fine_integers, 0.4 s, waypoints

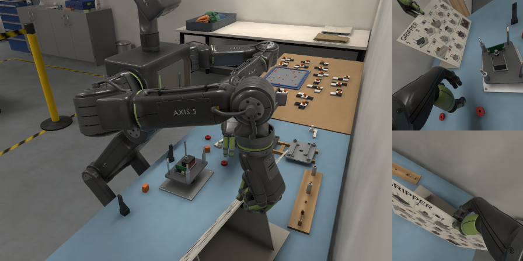R 516 -382 260, -50 9 -86, 85 -13 -50, 0, tips 14 41 125, 24 54 125, 6 54 126, -10 42 56, -22 42 51. L 325 -16 103, 0 0 -100, -49 87 0, 30, tips 15 -24 124, 24 -69 125, 7 -69 125, -10 -40 66, -21 -39 59. Base. Camera 649 -815 673, -42 76 -50, 88 48 -2
51558,-38208,26008,-20513,-17499,4664,0,1442,4090,12466,2363,5385,12506,582,5371,12582,-1027,4202,5626,-2179,4165,5073,32502,-1589,10335,-8000,30363,27,2984,1512,-2426,12400,2376,-6918,12549,657,-6904,12513,-972,-3978,6568,-2114,-3897,5939,0,0,0

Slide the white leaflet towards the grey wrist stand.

51620,-36203,26058,-20342,-17716,4732,0,1671,5968,11707,2152,4677,12212,544,4420,12085,-1013,4355,5550,-2137,4167,5050,32507,-1607,10331,-7998,30363,23,2989,1524,-2405,12402,2374,-6925,12547,655,-6910,12510,-978,-3999,6492,-2088,-3898,5945,0,8,1
